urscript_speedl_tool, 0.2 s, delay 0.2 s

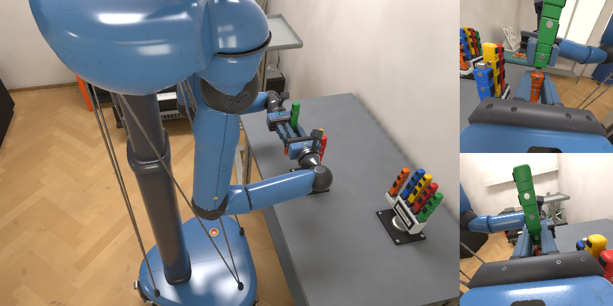R 212 719 816, -22 1 98, 98 0 22, 22. L 211 770 816, 21 0 -98, -98 0 -21, 23. Base. Camera 1770, 1 72 70, 100 -1 0

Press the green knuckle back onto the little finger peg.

speedl(in_tool([0.010, 0.018, -0.097, 0.00, 0.00, 0.00]), a=5) # right
rq_move(255) # right
speedl(in_tool([-0.001, -0.002, -0.008, 0.00, 0.00, 0.00]), a=5) # left
rq_move(255) # left
set_base([0.000, 0.000, 0.00])
